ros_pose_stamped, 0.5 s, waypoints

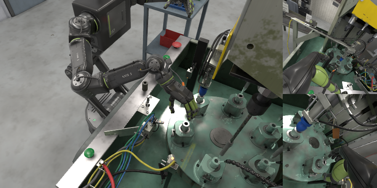R 633 -328 1056, 22 -26 -94, 97 15 18, 57, tips 15 12 124, 21 83 126, 4 85 125, -12 83 122, -27 85 110. L 405 75 1237, 18 -85 -50, -96 -26 10, 96, tips 15 12 123, 21 -106 124, 4 -106 125, -13 -107 122, -28 -104 102. Camera 728 -820 1719, -32 56 -76, 86 51 2
right_pose: {position: {x: 0.6328, y: -0.3284, z: 1.0563}, orientation: {x: 0.653, y: 0.738, z: -0.028, w: 0.171}}
right_gripper: {position: 0.0567}
right_thumb: {thumb_x: 0.0151, thumb_y: 0.0119, thumb_z: 0.1245}
right_index: {index_x: 0.0209, index_y: 0.0827, index_z: 0.1257}
right_middle: {middle_x: 0.0041, middle_y: 0.0846, middle_z: 0.1254}
right_ring: {ring_x: -0.0124, ring_y: 0.0829, ring_z: 0.1217}
right_little: {little_x: -0.0274, little_y: 0.0851, little_z: 0.1096}
left_pose: {position: {x: 0.4048, y: 0.0754, z: 1.2369}, orientation: {x: 0.703, y: -0.507, z: 0.367, w: 0.337}}
left_gripper: {position: 0.0960}
left_thumb: {thumb_x: 0.0150, thumb_y: 0.0120, thumb_z: 0.1231}
left_index: {index_x: 0.0211, index_y: -0.1056, index_z: 0.1242}
left_middle: {middle_x: 0.0040, middle_y: -0.1062, middle_z: 0.1253}
left_ring: {ring_x: -0.0126, ring_y: -0.1069, ring_z: 0.1215}
left_little: {little_x: -0.0282, little_y: -0.1044, little_z: 0.1022}

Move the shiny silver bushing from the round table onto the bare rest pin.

right_pose: {position: {x: 0.6562, y: -0.3303, z: 1.0061}, orientation: {x: 0.649, y: 0.740, z: -0.033, w: 0.172}}
right_gripper: {position: 0.0536}
right_thumb: {thumb_x: 0.0153, thumb_y: 0.0125, thumb_z: 0.1242}
right_index: {index_x: 0.0210, index_y: 0.0809, index_z: 0.1257}
right_middle: {middle_x: 0.0041, middle_y: 0.0820, middle_z: 0.1253}
right_ring: {ring_x: -0.0125, ring_y: 0.0822, ring_z: 0.1217}
right_little: {little_x: -0.0275, little_y: 0.0842, little_z: 0.1097}
left_pose: {position: {x: 0.4047, y: 0.0755, z: 1.2368}, orientation: {x: 0.703, y: -0.507, z: 0.368, w: 0.337}}
